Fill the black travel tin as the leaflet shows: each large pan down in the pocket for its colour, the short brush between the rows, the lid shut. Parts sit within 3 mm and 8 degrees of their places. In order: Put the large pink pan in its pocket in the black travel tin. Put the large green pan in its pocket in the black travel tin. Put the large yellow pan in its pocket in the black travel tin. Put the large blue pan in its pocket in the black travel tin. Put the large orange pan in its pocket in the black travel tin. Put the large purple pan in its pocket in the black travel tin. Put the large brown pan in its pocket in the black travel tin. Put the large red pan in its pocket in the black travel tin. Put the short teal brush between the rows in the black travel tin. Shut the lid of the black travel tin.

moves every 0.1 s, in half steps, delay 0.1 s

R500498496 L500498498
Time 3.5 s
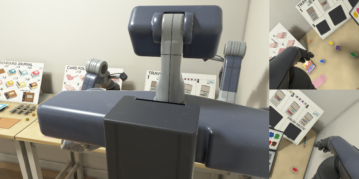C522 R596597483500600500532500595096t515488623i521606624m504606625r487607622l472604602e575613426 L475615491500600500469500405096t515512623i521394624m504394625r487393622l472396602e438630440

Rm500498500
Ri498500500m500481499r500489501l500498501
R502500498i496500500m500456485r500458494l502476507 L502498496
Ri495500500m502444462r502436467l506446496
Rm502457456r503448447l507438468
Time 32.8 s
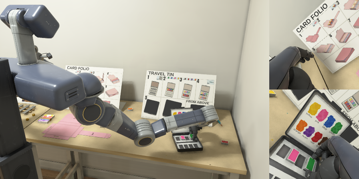C522 R573667503499599511494489599017t515523624i515567625m507543569r490541562l479540556e506634456 L369615582500600500470500405096t515512623i521394624m504394625r487393622l472396602e322623527

Rt501512498i502489498m500500498r500501498l500501499
Rt501516496i502484496m500500497r500500497l500500498
Rt501514497i502486496
Rt501510498i501489497m500500497r500500497l500501498
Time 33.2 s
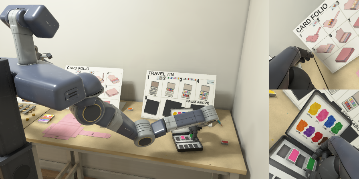C522 R572667503499599511494489599015t515525624i515567626m507543568r490541560l479540555e506634456 L369615582500600500470500405096t515512623i521394624m504394625r487393622l472396602e322623527

Rt501507499i501493498m500500497l500501498
R500494498t501505499i501494499m500501498
R500492498t500504499i500496499m500501500r499501500
R500492498500502500500m500500502r499500502l500500501
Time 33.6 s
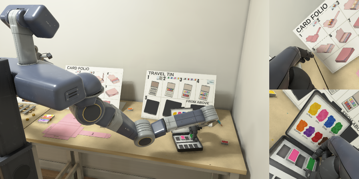C522 R573667503499599511494489599016t515524624i515567626m507544565r490541558l478541553e506634456 L369615582500600500470500405096t515512623i521394624m504394625r487393622l472396602e322623527

R499496496t500504499m500500503l500499502
Rt500505499i501495499r500500502
Rt500507499i501493499
R500498498t501509498i502491498m500500499r500501499l501501499
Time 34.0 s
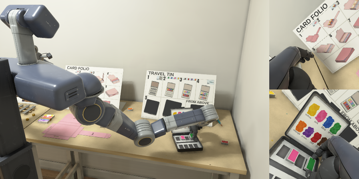C522 R573666502499599511495489599017t515524624i515567625m507544568r490541560l478540554e506634456 L369615582500600500470500405096t515512623i521394624m504394625r487393622l472396602e322623527

Rm500500497r500501498l501501498
Rr500501497
Rt500507499i500492498
hold
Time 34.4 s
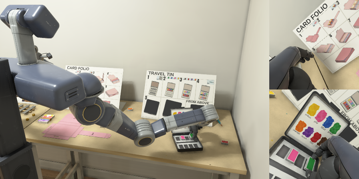C522 R573666502499599511495489599016t515524624i516567626m507544565r490542558l479541553e506634456 L369615582500600500470500405096t515512623i521394624m504394625r487393622l472396602e322623527

R500500500t501508499i501492498m500501499
R500504500500498502500t501508499
R498506500t500507499i501493499
R498504498500500500500t500506499i500494499m500500501r500500501
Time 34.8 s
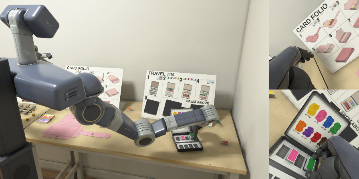C522 R573667502498599511494489599017t515524625i515567625m507545564r490542557l479541552e507634456 L369615582500600500470500405096t515512623i521394624m504394625r487393622l472396602e322623527

Rt500505499i500495499m500499502l500500501
Rt501504499i501496499m500499503r500499502l500500502
Rt501503499m499499504r500499502l500499502
Ri501497499r500499503l500499503
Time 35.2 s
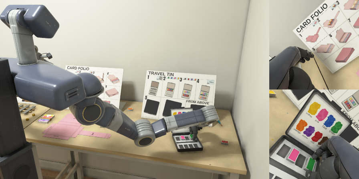C522 R573668502498599511495489599017t515524624i515567626m507544566r490542559l478541554e506634456 L369615582500600500470500405096t515512623i521394624m504394625r487393622l472396602e322623527

Ri500496499m500500503
Rt500508499i500493499m500500501
Rt500504499i500496499r500500499l500500499
Rt500499500i501500500m500500499
